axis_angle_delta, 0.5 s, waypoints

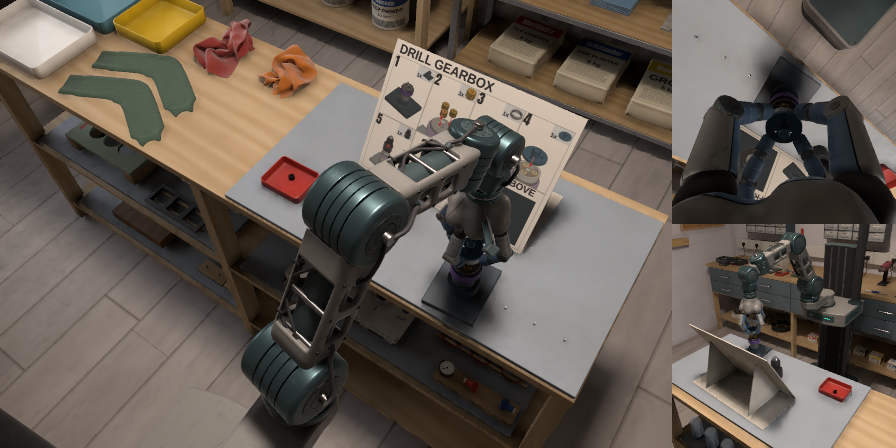R 620 -70 156, 0 0 -100, 14 99 0, 45, tips 0 -32 157, 32 0 157, 0 32 157, -32 0 157. Camera 13 -276 1063, 46 39 -80, 59 -81 -6

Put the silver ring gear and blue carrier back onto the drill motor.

position: 0.0 0.0 -0.6; rotation: 0.91 -0.22 -0.36 0.1; gripper: 3.0; thumb: 0.0 0.5 -0.2; index: -1.0 0.0 -0.4; middle: 0.0 -0.9 -0.4; ring: 1.0 0.0 -0.4
